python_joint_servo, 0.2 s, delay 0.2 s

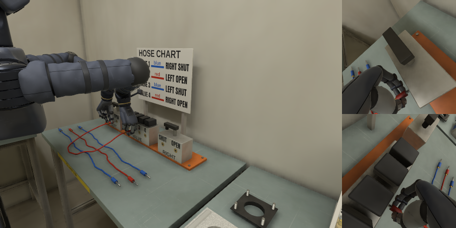R joints 95 5 -110 90 -89 81 -17, 475 41 68, -7 42 -91, 17 -89 -42, 8, tips 14 34 124, 23 57 125, 5 57 125, -10 43 56, -22 42 51. L joints 98 46 -116 115 -97 86 -11, 442 222 69, 5 -33 -94, 16 -93 34, 8, tips 15 -34 124, 23 -58 125, 6 -58 125, -10 -43 56, -22 -42 51. Torso joints 694. Base. Camera 126 -841 465, 54 78 -31, 82 -57 1
right.servo_j([1.650, 0.095, -1.927, 1.567, -1.555, 1.421, -0.295])
right.gripper.move(0.008)
right.move_thumb(0.014, 0.034, 0.124)
right.move_index(0.023, 0.057, 0.125)
right.move_middle(0.005, 0.057, 0.125)
right.move_ring(-0.010, 0.043, 0.056)
right.move_little(-0.022, 0.042, 0.051)
left.servo_j([1.708, 0.804, -2.025, 2.015, -1.695, 1.507, -0.195])
left.gripper.move(0.008)
left.move_thumb(0.015, -0.034, 0.124)
left.move_index(0.023, -0.058, 0.125)
left.move_middle(0.006, -0.058, 0.125)
left.move_ring(-0.010, -0.043, 0.056)
left.move_little(-0.022, -0.042, 0.051)
torso.move(0.694)
base.move(0.000, 0.000, 0.000)

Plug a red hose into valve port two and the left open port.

right.servo_j([1.647, 0.090, -1.927, 1.553, -1.555, 1.421, -0.304])
right.gripper.move(0.000)
right.move_thumb(0.016, 0.054, 0.117)
right.move_index(0.022, 0.048, 0.122)
right.move_middle(0.005, 0.045, 0.119)
right.move_ring(-0.011, 0.043, 0.055)
right.move_little(-0.022, 0.042, 0.050)
left.servo_j([1.705, 0.799, -2.024, 1.998, -1.693, 1.505, -0.205])
left.gripper.move(0.000)
left.move_thumb(0.017, -0.054, 0.116)
left.move_index(0.022, -0.047, 0.121)
left.move_middle(0.005, -0.048, 0.120)
